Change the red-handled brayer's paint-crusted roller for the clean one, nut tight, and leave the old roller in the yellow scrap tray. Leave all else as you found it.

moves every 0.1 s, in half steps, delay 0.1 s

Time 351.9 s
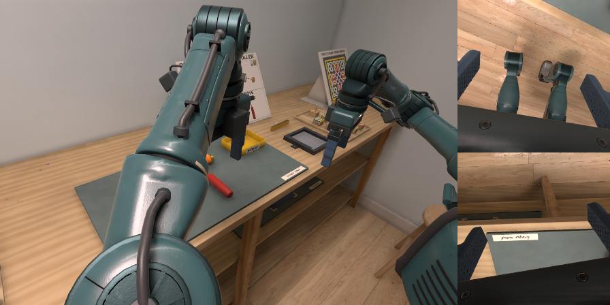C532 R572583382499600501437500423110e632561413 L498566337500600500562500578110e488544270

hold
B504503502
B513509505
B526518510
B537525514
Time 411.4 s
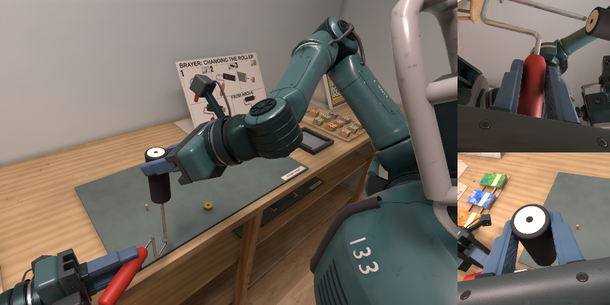C532 R470563337419551529534500594034e552519385 L467598316586498551497400502024e462602226

R500506500
R500508500
R500510502
R502514502e498498496
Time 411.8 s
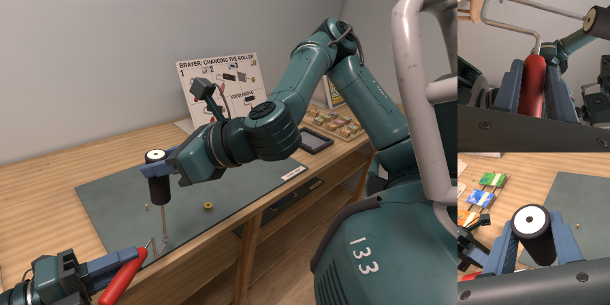C532 R470564337419551529534500594034e551520385 L467598316586498551497400502024e462602226

R502512500
R500508500
hold
hold
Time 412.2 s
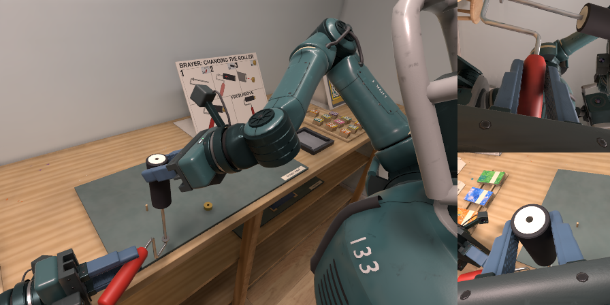C532 R470566338419551529534500594034e551520385 L467598316586498551497400502024e462601226

L502498500
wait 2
R500502500
R500508500
R500522500
R500532500
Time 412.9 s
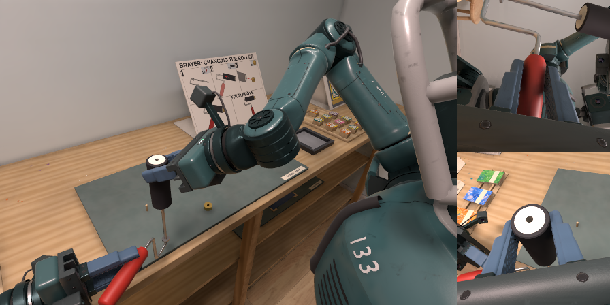C532 R470567338419551529534501594034e551520385 L468598316586498551497400502024e462601226

R500544498
R502552498
R500558500
R500558502e478522492
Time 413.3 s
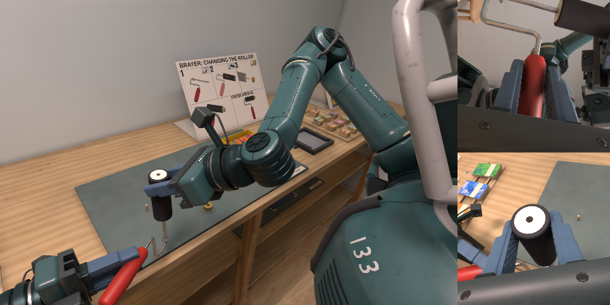C532 R470576337419551529534500594034e547524385 L468598316586498551497400502024e462601226

R502554500
R502548500
R502538500
R502526500
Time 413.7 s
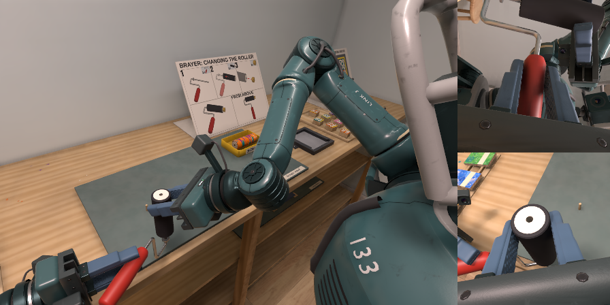C532 R471589338419551529534501594034e542530384 L468598316586498551497400502024e462601226

R500516498502502500500
R500510500502502500528
R500502500500500500500
hold
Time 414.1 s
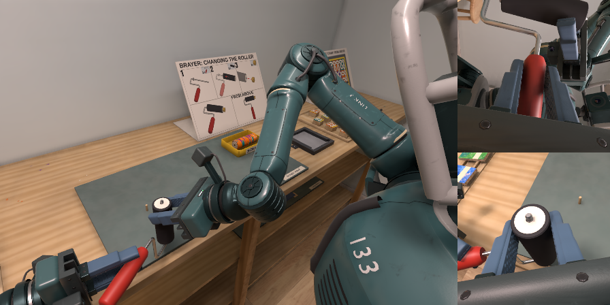C532 R471592337419551530535500594034e540531384 L468598316586498551497400502024e462601226

hold
hold
R500500500
hold
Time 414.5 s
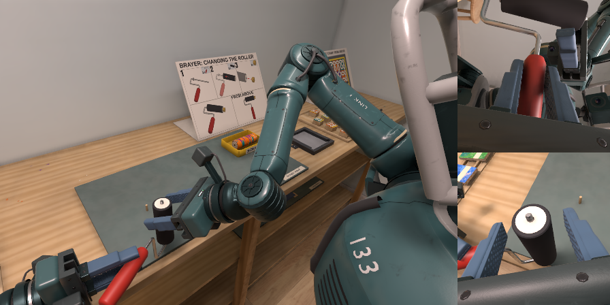C532 R471592337419551530535500594062e541532384 L468598316586498551497400502024e462601226

hold
R508496498
R518490494
R532480491504496496500
R542476491508492490483e524466500
R544480501518484476500
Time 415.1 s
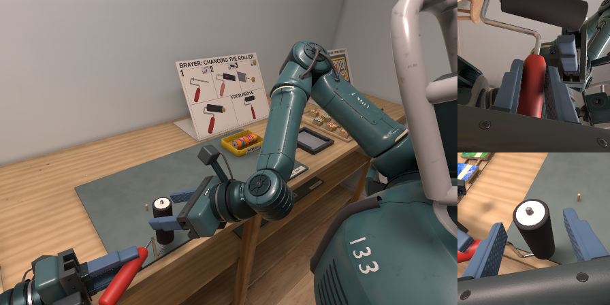C532 R475589336420552529533498594062e544528384 L468598316586498551497400502024e462601226

R538488515527472463500
R529500531533458449500
R523512546539448441500
R519524554537440439500e555488529
